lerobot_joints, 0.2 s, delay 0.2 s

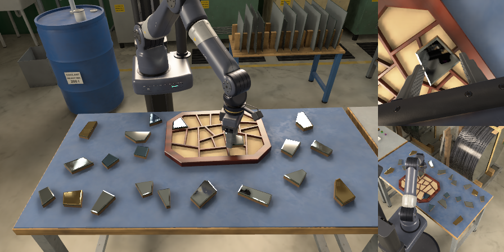R joints -26 60 61 0 59 147, 576 250 72, 0 -1 -100, 86 -51 0, 63. Torso joints 530. Base. Camera 1283 26 722, -78 8 -63, 14 99 -5
{"j1.pos": -25.9, "j2.pos": 59.9, "j3.pos": 60.9, "j4.pos": -0.2, "j5.pos": 59.3, "j6.pos": 146.9, "grip.pos": 57, "t1.pos": 530.0, "forward.pos": 0.0, "left.pos": 0.0, "turn_left.pos": 0.0}

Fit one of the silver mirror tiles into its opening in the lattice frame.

{"j1.pos": -26.3, "j2.pos": 62.6, "j3.pos": 58.2, "j4.pos": -0.1, "j5.pos": 59.3, "j6.pos": 151.1, "grip.pos": 49, "t1.pos": 530.1, "forward.pos": 0.0, "left.pos": 0.0, "turn_left.pos": 0.0}
